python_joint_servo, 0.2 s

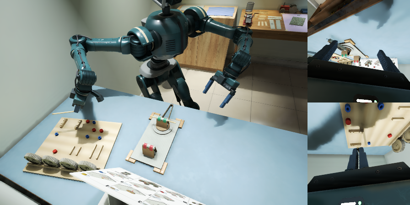R joints 79 130 -84 118 65 -97 111, 95 -654 133, -30 -45 -84, 83 -55 0, 5. L joints 85 11 -82 76 105 -68 -40, 485 -107 127, -10 -56 -82, 98 -18 0, 110. Torso joints 341. Base. Camera 825 -676 712, -61 40 -69, 61 79 -9
right.servo_j([1.380, 2.271, -1.460, 2.060, 1.128, -1.697, 1.939])
right.gripper.move(0.005)
left.servo_j([1.481, 0.190, -1.428, 1.318, 1.825, -1.190, -0.695])
left.gripper.move(0.110)
torso.move(0.341)
base.move(0.000, 0.000, 0.000)

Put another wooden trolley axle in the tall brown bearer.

right.servo_j([1.375, 2.288, -1.440, 2.104, 1.118, -1.642, 1.831])
right.gripper.move(0.000)
